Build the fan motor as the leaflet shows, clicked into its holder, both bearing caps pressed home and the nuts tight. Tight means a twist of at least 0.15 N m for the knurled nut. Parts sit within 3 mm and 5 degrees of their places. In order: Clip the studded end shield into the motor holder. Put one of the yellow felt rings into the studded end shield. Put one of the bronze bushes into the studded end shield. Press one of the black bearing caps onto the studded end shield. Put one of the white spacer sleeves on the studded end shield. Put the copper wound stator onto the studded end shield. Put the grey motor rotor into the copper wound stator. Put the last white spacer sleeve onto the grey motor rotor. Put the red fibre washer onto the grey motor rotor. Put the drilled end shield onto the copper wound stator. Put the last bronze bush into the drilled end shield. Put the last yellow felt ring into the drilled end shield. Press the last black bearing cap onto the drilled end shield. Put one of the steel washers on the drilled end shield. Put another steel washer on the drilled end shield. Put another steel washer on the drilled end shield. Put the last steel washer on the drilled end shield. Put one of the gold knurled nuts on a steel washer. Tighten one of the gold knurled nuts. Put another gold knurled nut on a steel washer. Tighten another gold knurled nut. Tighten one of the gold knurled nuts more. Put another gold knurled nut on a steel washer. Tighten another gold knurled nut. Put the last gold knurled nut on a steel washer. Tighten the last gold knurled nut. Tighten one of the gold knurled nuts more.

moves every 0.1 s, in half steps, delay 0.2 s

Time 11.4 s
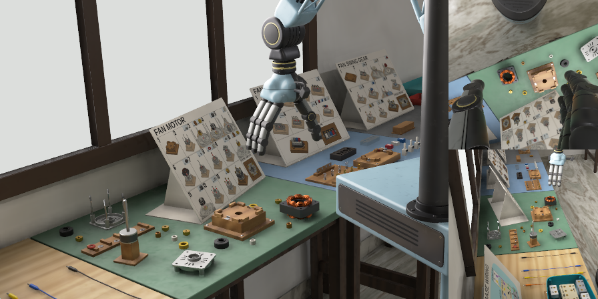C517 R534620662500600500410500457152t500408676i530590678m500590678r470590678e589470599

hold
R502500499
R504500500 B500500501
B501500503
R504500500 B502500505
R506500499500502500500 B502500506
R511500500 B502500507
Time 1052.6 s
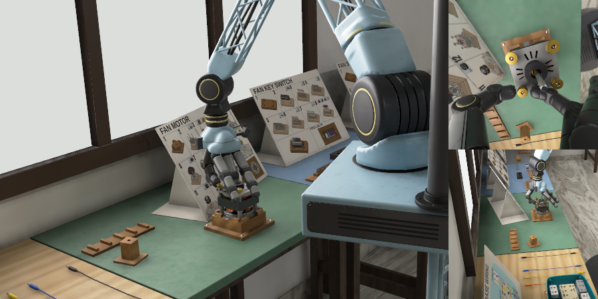C517 R490653667500600500552500415022t500476657i530624657m500521660r470624657e549488640

Rm500499500
Rt500501499i500498502m500497498r500499501
Rt500505498i500494505m500494496r500495505
Rt500506497i500493506m500491495r500493506
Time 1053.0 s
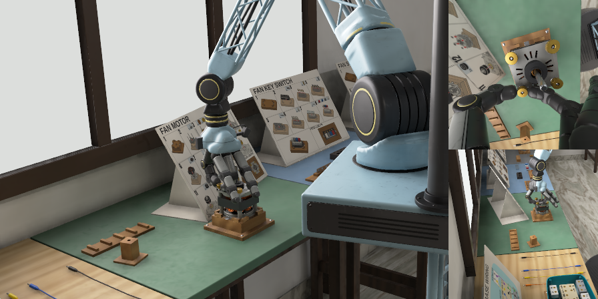C517 R490653667500600500552500415018t500477658i530624657m500518660r470624657e549488640

R500500500500516500500t500505498i500492506m500492496r500492506
R500498500500548500500t500506498i500492506m500491496r500492506
R500498500500570500500i500492506r500492506
R500498500500576500500i500492505r500492505
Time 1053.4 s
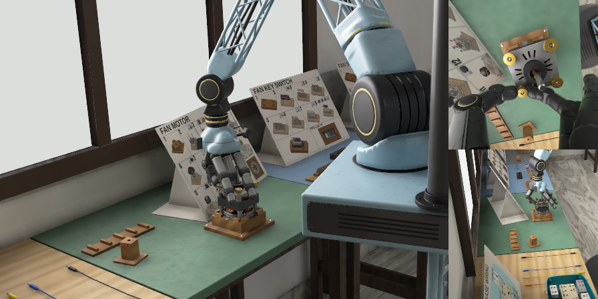C517 R490653667500600500537500407015t500479657i530615665m500517659r470615664e547487639

R500500500500576500500i500492505m500491496r500492505
R500500500500576500500i500492505r500492505
R500498500502560499500i500492505r500492505
R502498499502528499500i500491504r500492504
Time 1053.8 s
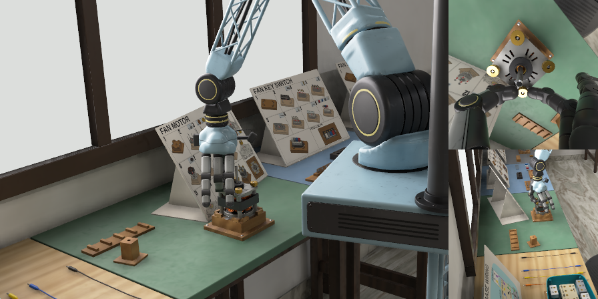C517 R490653667499600500481500402014t500479657i530605671m500517659r470605671e541485634

R502500499500506500500
Ri500495502r500496502
Rr500497501
Rt500503499i500499500m500495498r500499500
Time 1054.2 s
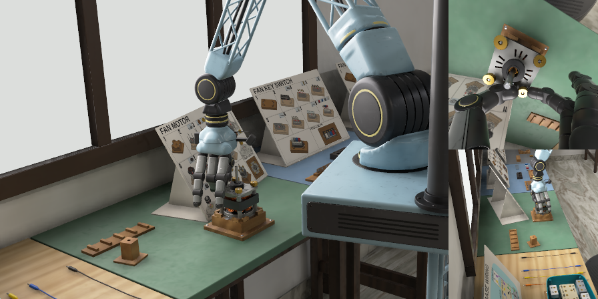C517 R490653667500600500468500405014t500479657i530596675m500517660r470597675e539485632

Rt500501500i500501499m500499500r500501499
Rt500499500i500502499m500501500
hold
R500500500t500499500m500501500r500501500
Rt500498500
Rt500496500m500504500
Rm500504499
Rt500498500i500505498r500505498
